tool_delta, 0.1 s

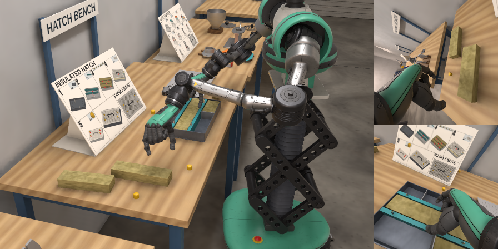R 24 752 1553, -9 93 -36, -96 1 28, 44, tips 15 6 125, 15 87 125, 6 44 74, -10 40 66, -22 39 59. L -73 692 1104, 12 93 -35, 86 7 50, 45, tips 15 -6 125, 15 -88 126, 6 -44 74, -10 -40 66, -21 -39 60. Base. Camera 831, 1 48 88, 100 -1 0

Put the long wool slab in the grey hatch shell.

R508499478500500500501t500500500i500500500m500500500l500500500 L500500500t500500500i500500500m500500500r500500499l500500500
